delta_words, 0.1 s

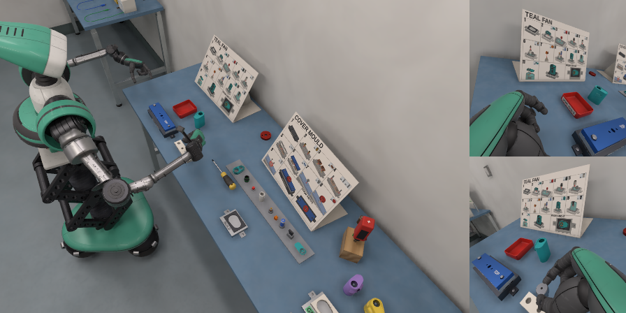R -209 1107 1018, -60 65 48, 62 -1 79, 7, tips 15 31 124, 16 62 126, 7 45 62, -10 42 56, -22 41 51. L -492 1114 1460, 36 58 -73, -90 0 -44, 51, tips 16 -1 125, 15 -92 126, 6 -43 74, -10 -40 66, -21 -39 59. Base. Camera 1237, 1 77 63, 100 -1 0

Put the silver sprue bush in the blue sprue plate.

R left 35 up 1 away 48 ccw 5 close 7t502514496i502486496m500500500r500499500l501499500 L right 0 open 1t500500500m500500500r500500500l500500500 B500500500
